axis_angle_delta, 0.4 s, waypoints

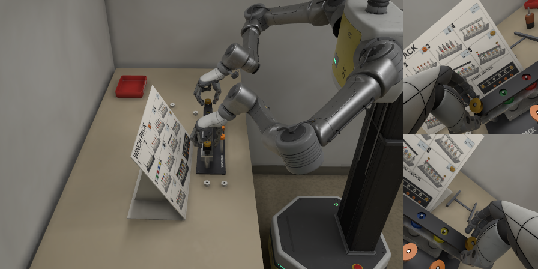R 599 -130 124, 0 -1 -100, 100 0 0, 34, tips 14 25 134, 26 75 135, 6 76 136, -11 45 66. L 597 159 126, 0 -1 -100, -100 0 0, 35, tips 14 -26 134, 25 -77 135, 7 -77 135, -11 -44 67. Base. Camera 584 1278 988, 2 -80 -59, -100 -3 0

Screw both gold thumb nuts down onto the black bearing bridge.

right position: -1.1 -1.5 0.0; rotation: 0.69 0.00 0.72 0.7; gripper: 3.4; thumb: 0.0 0.1 0.0; index: 0.0 0.0 0.0; middle: 0.1 0.0 0.0; ring: 0.0 -0.1 0.5
left position: -1.1 -1.5 -0.2; rotation: 0.92 -0.38 0.04 0.3; gripper: 3.4; thumb: 0.0 0.1 0.0; index: 0.1 0.1 0.0; middle: 0.0 0.1 0.0; ring: 0.0 0.0 0.3
base: 0.0 0.0 -0.1
